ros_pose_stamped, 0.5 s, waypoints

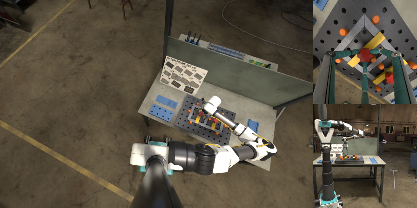R 400 -374 930, 1 -1 -100, -7 -100 0, 39, tips 0 -26 198, 22 13 199, -22 13 198. Base. Camera 28 -6 2042, 36 4 -93, 11 -99 -1
pose: {position: {x: 0.4000, y: -0.3741, z: 0.9301}, orientation: {x: 0.999, y: -0.037, z: 0.003, w: 0.003}}
gripper: {position: 0.0385}
thumb: {thumb_x: 0.0000, thumb_y: -0.0262, thumb_z: 0.1985}
index: {index_x: 0.0217, index_y: 0.0129, index_z: 0.1987}
middle: {middle_x: -0.0220, middle_y: 0.0128, middle_z: 0.1980}
base: {forward: 0.0000, left: 0.0000, turn_left: 0.000}

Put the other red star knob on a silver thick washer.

pose: {position: {x: 0.3999, y: -0.3734, z: 0.9298}, orientation: {x: 0.996, y: -0.085, z: 0.002, w: 0.002}}
gripper: {position: 0.0400}
thumb: {thumb_x: 0.0000, thumb_y: -0.0274, thumb_z: 0.1985}
index: {index_x: 0.0230, index_y: 0.0140, index_z: 0.1989}
middle: {middle_x: -0.0232, middle_y: 0.0130, middle_z: 0.1981}
base: {forward: 0.0000, left: 0.0002, turn_left: 0.000}
